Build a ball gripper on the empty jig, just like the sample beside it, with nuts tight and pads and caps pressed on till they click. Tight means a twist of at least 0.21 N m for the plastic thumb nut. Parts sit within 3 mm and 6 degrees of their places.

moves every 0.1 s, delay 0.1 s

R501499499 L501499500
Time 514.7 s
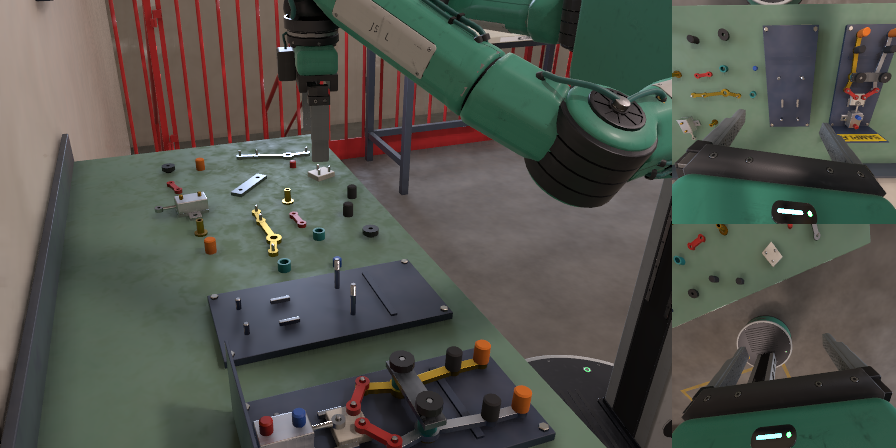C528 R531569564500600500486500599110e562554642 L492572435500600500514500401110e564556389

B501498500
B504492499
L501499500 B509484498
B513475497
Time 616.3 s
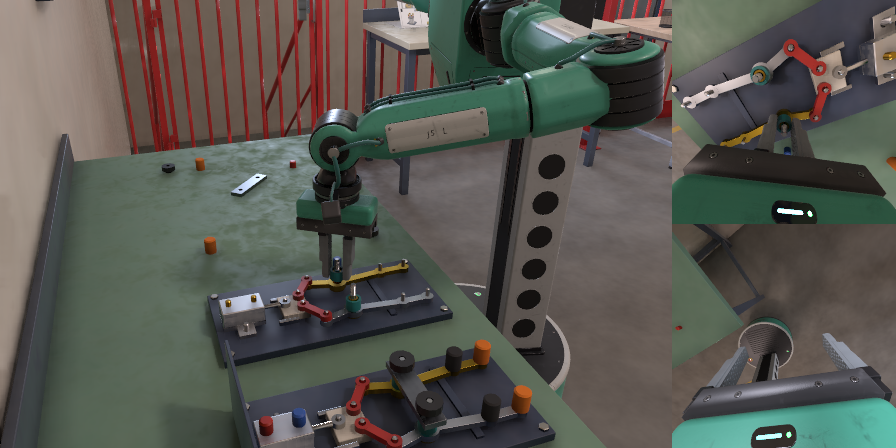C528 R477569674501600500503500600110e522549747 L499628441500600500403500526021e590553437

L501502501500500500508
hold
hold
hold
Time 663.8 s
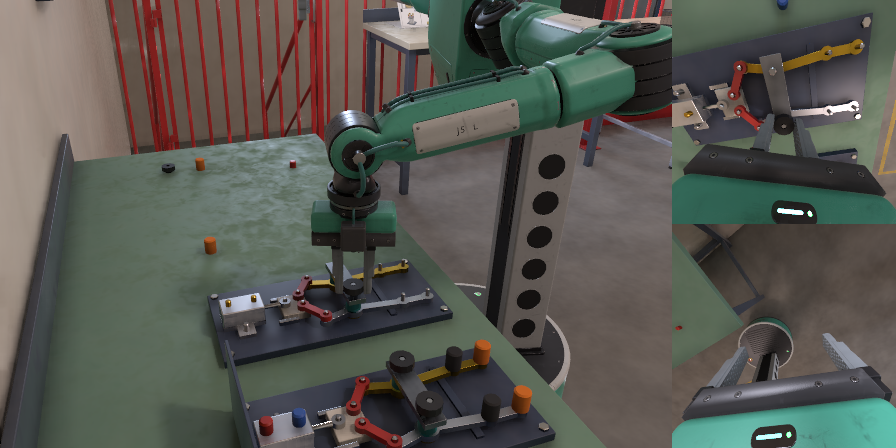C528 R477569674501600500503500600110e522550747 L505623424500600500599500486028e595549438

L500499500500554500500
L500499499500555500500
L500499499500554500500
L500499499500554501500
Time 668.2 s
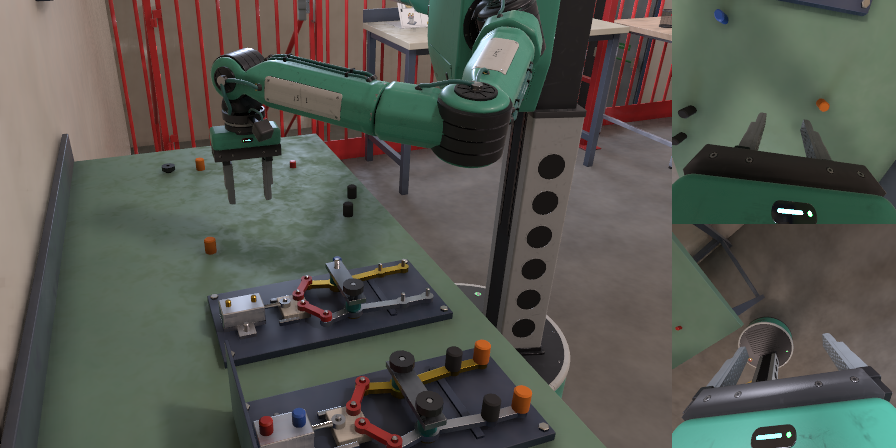C528 R477569674501600500503500600110e522550747 L459616486500600500406500467052e543569446

L464499551500476501500e452508532
L465500552500475501500e452506536
L466500551500476500500e455506539
L466500552500476500500e456505543
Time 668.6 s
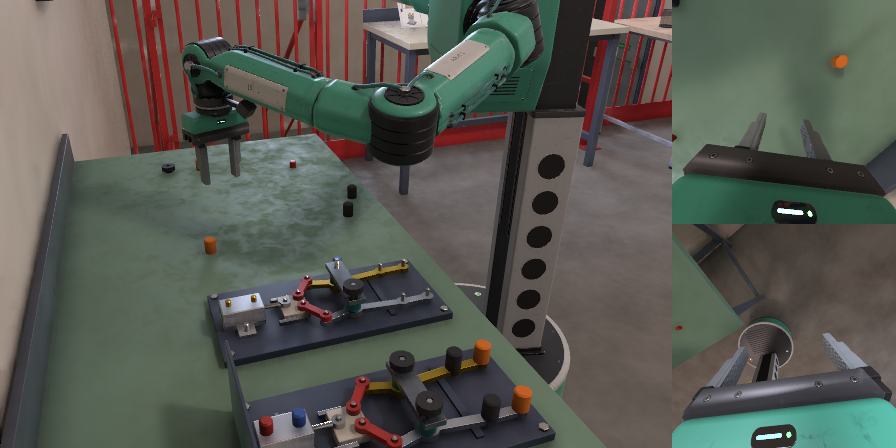C528 R477569674501600500503500600110e522550747 L441616511501600500427500432052e517574464

L464499553500475501500
L465499551500475501500
L466500550500476501500
L466499551500476501500
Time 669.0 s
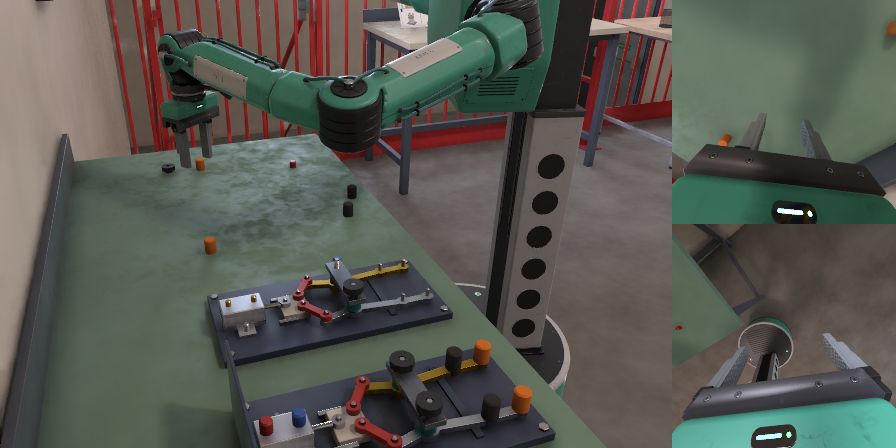C528 R477569674501600500503500600110e522550747 L427616530501600500453500412052e503575479

L466500552500475501500
L466503552500475501500
L468510549501476501500e478494563
L473520539500478501500
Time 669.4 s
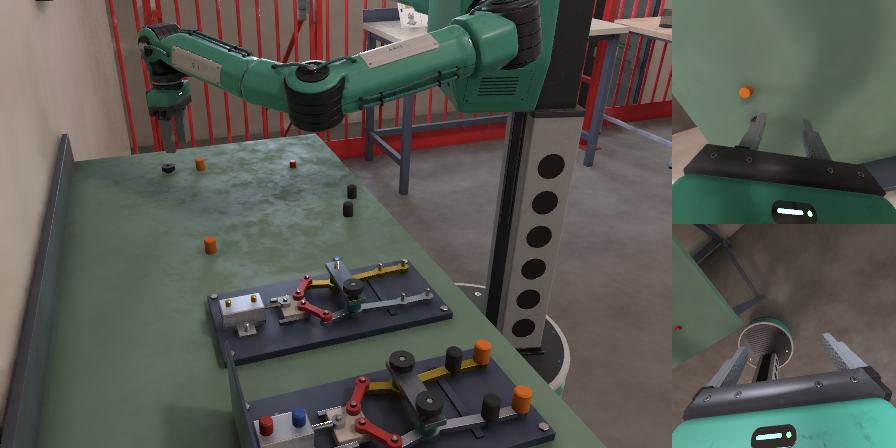C528 R477569674501600500503500600110e522549747 L411617553501600500488500401052e490574504

L482526524500483501500
L492527511500491501500
L499520501500496502500
L501509498
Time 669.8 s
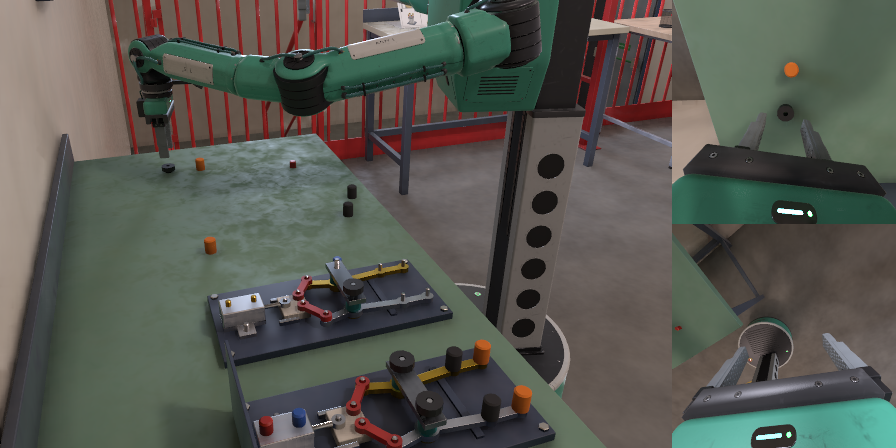C528 R477569674501600500503500600110e522549747 L402627565501600500513500401052e485575522

hold
L501499499
hold
hold
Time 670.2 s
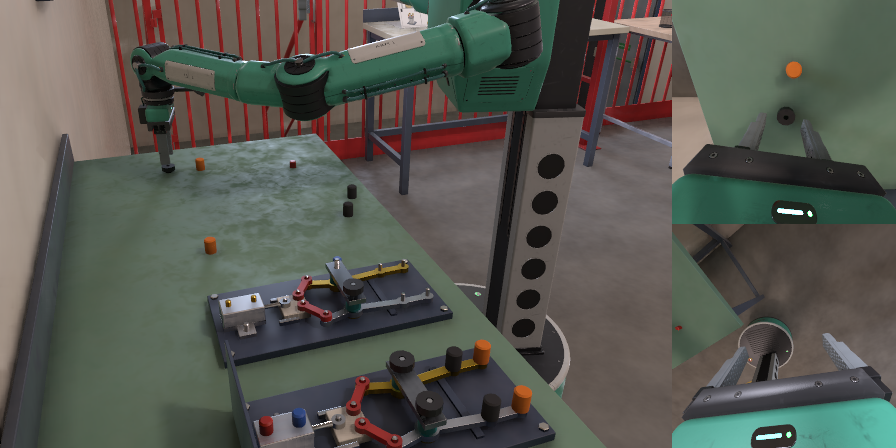C528 R477569674501600500503500600110e522549747 L402629565500600500514500401052e486576522

hold
L502499497
L502499496
hold
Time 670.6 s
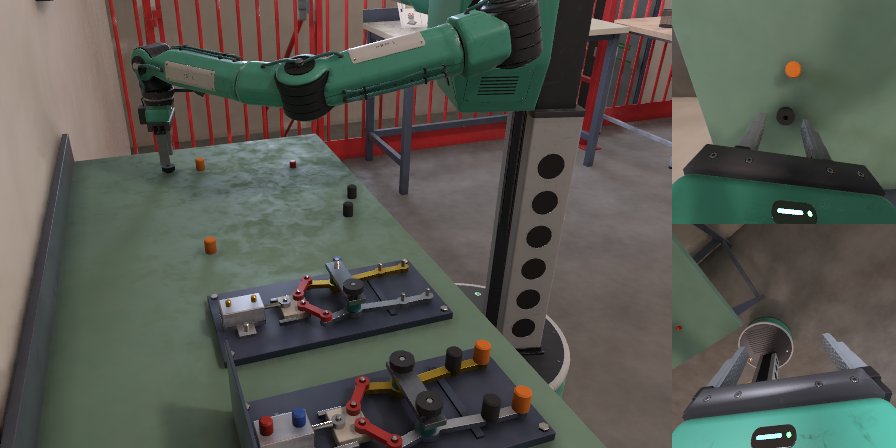C528 R477569674501600500503500600110e522549747 L402629565500600500514500401052e486576521

hold
L501500499
L502504499
L502509499501501500500
L501512498
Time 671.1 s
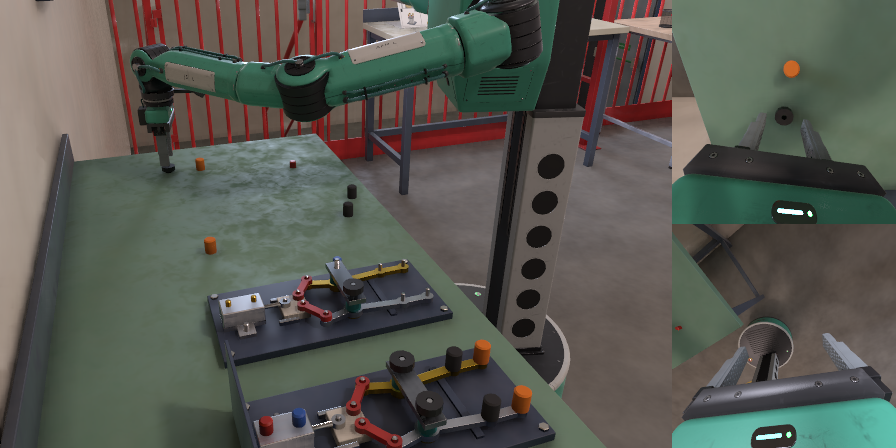C528 R477569674501600500503500600110e522549747 L402630564500600500514500401052e486577521

L501512498
L501508499
L501504499500500500460
L502501499500500500460
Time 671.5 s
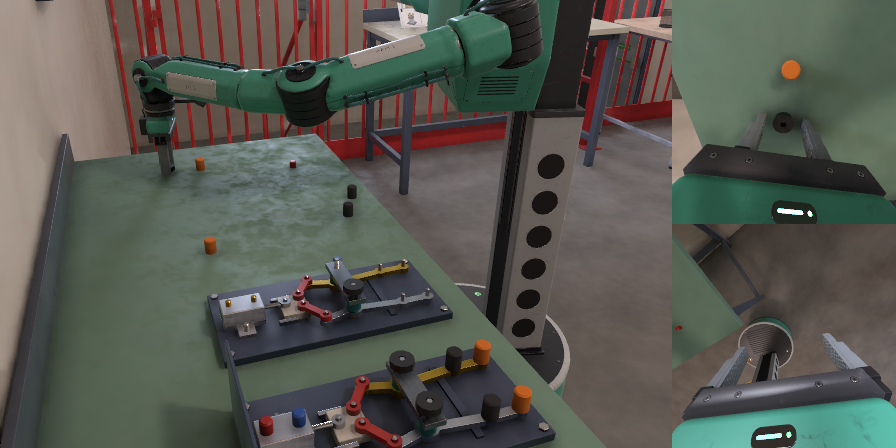C528 R477569674501600500503500600110e522549747 L402635564500600500513500401052e486579522

L502500500500500500460
hold
L501497499
L501486498500498500500
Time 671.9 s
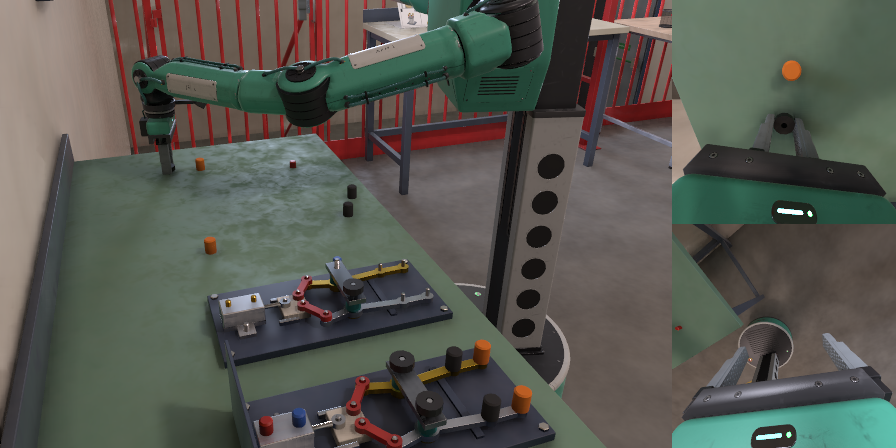C528 R477569674501600500503500600110e522549747 L402636564500600500513500401029e486579522

L503473496500496500500
L511461488500489500500e500487480
L521456477500482500500e505488463
L529463463501478500500
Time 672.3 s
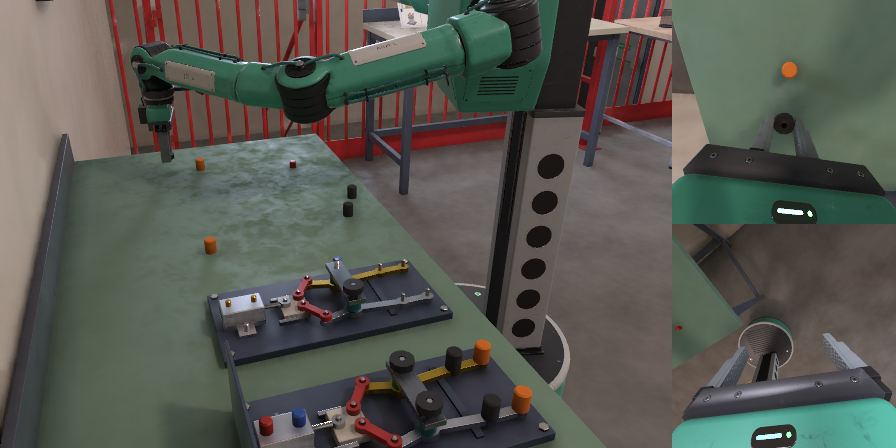C528 R477569674501600500503500600110e522549747 L404626562500600500521500402029e486576517

L535473453501476499500
L538486448500476499500
L540494446500476499500
L541498446500475499500e533510448
